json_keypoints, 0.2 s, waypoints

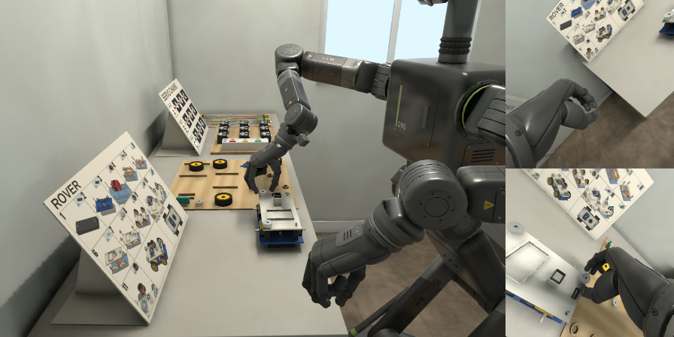R 414 -150 92, -1 -1 -100, 100 -8 0, 31, tips 15 24 124, 24 70 125, 6 70 126, -10 40 62, -22 40 56. L 428 382 152, 0 0 -100, -91 42 0, 5, tips 15 -37 124, 24 -56 125, 6 -57 125, -10 -40 66, -22 -39 60. Base. Camera 641 809 551, -18 -91 -38, -98 20 0
{"right": {"points": [414.4, -149.7, 211.9, 388.4, -148.4, 92.0, 439.1, -152.5, 91.8], "thumb": [15.3, 24.2, 124.3], "index": [23.7, 69.6, 125.4], "middle": [5.8, 70.5, 125.5], "ring": [-9.7, 40.4, 62.1], "little": [-21.7, 39.8, 56.0]}, "left": {"points": [428.6, 381.9, 271.7, 416.9, 387.0, 151.7, 439.7, 376.3, 151.6], "thumb": [15.2, -36.7, 123.9], "index": [23.9, -56.5, 125.4], "middle": [6.3, -57.2, 124.8], "ring": [-10.0, -40.2, 65.8], "little": [-21.6, -39.1, 60.0]}, "base": [0.0, 0.0, 0.000]}

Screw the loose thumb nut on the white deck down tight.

{"right": {"points": [412.8, -151.6, 212.2, 393.5, -168.3, 92.2, 432.4, -135.1, 92.2], "thumb": [15.4, 24.0, 124.3], "index": [23.6, 69.4, 125.3], "middle": [6.8, 69.4, 125.5], "ring": [-9.6, 40.3, 65.6], "little": [-20.7, 38.8, 59.0]}, "left": {"points": [429.2, 382.6, 271.2, 417.4, 387.5, 151.3, 440.3, 376.8, 151.2], "thumb": [15.2, -36.0, 124.2], "index": [23.8, -56.0, 125.0], "middle": [6.6, -55.9, 125.1], "ring": [-10.1, -40.0, 66.2], "little": [-21.4, -39.2, 60.0]}, "base": [0.2, 0.6, 0.000]}
